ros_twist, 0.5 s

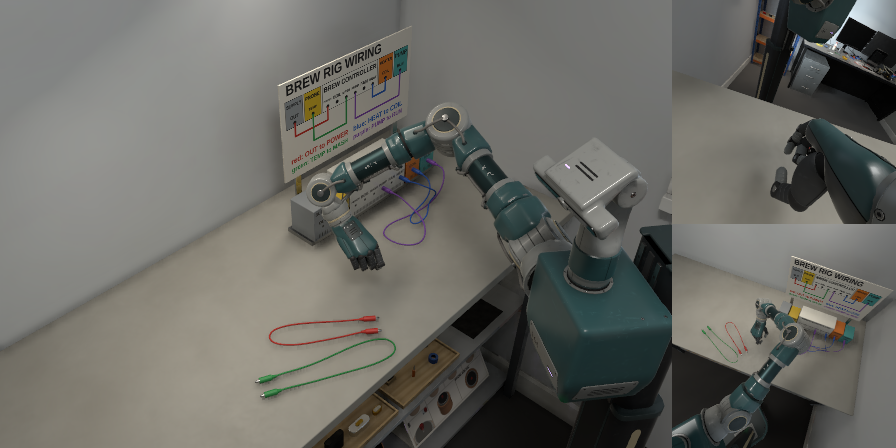R 352 -426 75, -24 -12 -96, -46 89 0, 11, tips 17 29 106, 17 65 108, 6 44 74, -10 40 66, -22 39 60. Base. Camera 571 789 1161, -9 -78 -62, -99 12 -1

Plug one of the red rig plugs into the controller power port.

twist: {linear: {x: 0.070, y: 0.169, z: -0.037}, angular: {x: 0.00, y: 0.01, z: -0.78}}
gripper: {position: 0.011}
thumb: {thumb_x: 0.000, thumb_y: 0.000, thumb_z: 0.000}
index: {index_x: 0.000, index_y: 0.000, index_z: 0.000}
middle: {middle_x: 0.000, middle_y: 0.000, middle_z: 0.000}
ring: {ring_x: 0.000, ring_y: 0.000, ring_z: 0.000}
little: {little_x: 0.000, little_y: 0.000, little_z: 0.000}
cmd_vel: {linear: {x: 0.000, y: 0.000}, angular: {z: 0.000}}
